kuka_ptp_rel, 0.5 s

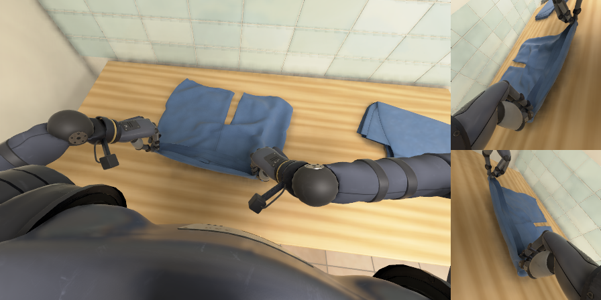R joints 68 38 -104 144 -159 76 -107, 312 -30 904, 2 1 -100, 76 65 2, 0, tips 15 39 124, 21 52 126, 3 48 126, -12 47 122, -28 49 109. L joints -50 61 30 141 62 -52 -4, 318 297 905, 2 0 -100, -82 58 -2, 0, tips 16 -37 123, 22 -51 126, 5 -46 125, -12 -47 122, -28 -49 109. Torso joints 720. Base. Head 14 63. Camera 111 16 1411, 44 11 -89, 25 -97 0

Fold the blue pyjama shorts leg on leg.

R: PTP_REL {A1 -0.46, A2 -0.49, A3 -0.49, A4 0.20, A5 -0.21, A6 0.52, A7 0.05}
R: GRIP(0.3)
L: PTP_REL {A1 -0.50, A2 -3.07, A3 -0.11, A4 0.51, A5 -0.23, A6 -1.33, A7 -2.90}
